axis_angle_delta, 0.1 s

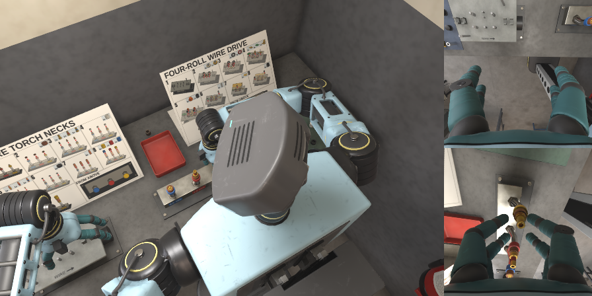R 356 -35 144, 0 0 -100, -99 -15 0, 27, tips 19 -22 131, 19 22 131, -19 21 131, -19 -21 131. L 244 374 333, 0 0 -100, 0 -100 0, 112, tips 19 66 131, 19 -66 131, -19 -66 131, -19 66 131. Base. Camera -88 165 1079, 45 -23 -86, -49 -87 -2

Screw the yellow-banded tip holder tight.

right position: -0.9 -0.2 0.1; rotation: 0.01 0.01 1.00 28.0; gripper: 2.7; thumb: 0.0 0.0 0.0; index: 0.0 0.0 0.0; middle: 0.0 0.0 0.0; ring: 0.0 0.0 0.0
left position: 0.0 0.0 0.0; rotation: 0.63 -0.78 -0.01 0.1
base: 0.0 0.0 0.0
